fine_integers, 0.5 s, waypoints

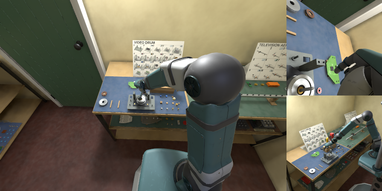R 506 285 117, 21 -16 -96, 62 79 0, 56, tips 16 -2 124, 15 94 125, 7 43 74. Base. Head 10 53. Camera 13 186 729, 59 11 -80, 18 -98 0
50575,28550,11689,9450,27288,-1248,5616,1551,-242,12420,1511,9422,12515,662,4325,7438,0,0,0,1769,9230

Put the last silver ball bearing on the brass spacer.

53629,28530,12135,11250,27688,-1981,4042,1551,878,12421,1517,8277,12519,663,4327,7450,0,0,0,1740,9226
